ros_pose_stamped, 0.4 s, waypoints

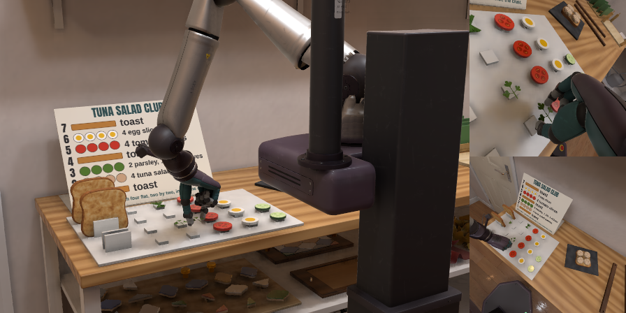R 389 197 51, 0 0 -100, 46 -89 0, 17, tips 15 24 124, 15 68 125, 7 45 63, -10 42 56, -22 41 51. Base. Camera -831 708 529, 87 -44 -24, -45 -89 -1
pose: {position: {x: 0.3890, y: 0.1974, z: 0.0506}, orientation: {x: -0.971, y: -0.238, z: 0.000, w: 0.001}}
gripper: {position: 0.0174}
thumb: {thumb_x: 0.0152, thumb_y: 0.0236, thumb_z: 0.1240}
index: {index_x: 0.0149, index_y: 0.0676, index_z: 0.1253}
middle: {middle_x: 0.0067, middle_y: 0.0445, middle_z: 0.0630}
ring: {ring_x: -0.0097, ring_y: 0.0418, ring_z: 0.0561}
little: {little_x: -0.0218, little_y: 0.0412, little_z: 0.0509}
base: {forward: 0.0000, left: 0.0000, turn_left: 0.000}

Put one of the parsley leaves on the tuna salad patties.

pose: {position: {x: 0.4507, y: 0.1064, z: 0.0707}, orientation: {x: -0.959, y: -0.282, z: 0.003, w: -0.003}}
gripper: {position: 0.0022}
thumb: {thumb_x: 0.0157, thumb_y: 0.0345, thumb_z: 0.1215}
index: {index_x: 0.0166, index_y: 0.0568, index_z: 0.1227}
middle: {middle_x: 0.0068, middle_y: 0.0445, middle_z: 0.0629}
ring: {ring_x: -0.0102, ring_y: 0.0428, ring_z: 0.0557}
little: {little_x: -0.0214, little_y: 0.0412, little_z: 0.0508}
base: {forward: 0.0000, left: 0.0001, turn_left: 0.000}
